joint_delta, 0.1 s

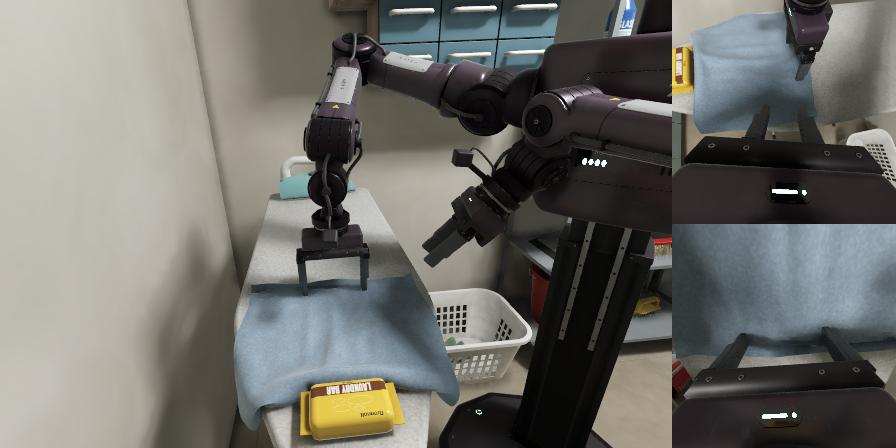R joints -20 110 -1 121 -62 6 80, 357 -395 894, 0 0 -100, 71 -70 0, 106. L joints 84 -6 -88 115 -71 -40 -38, 287 -228 990, 33 -58 -74, -87 -50 0, 40. Torso joints 718. Camera 783 -12 1269, -69 -60 -39, -64 77 -4

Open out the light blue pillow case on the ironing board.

R601484396507492493469500 L500500500499500501499500
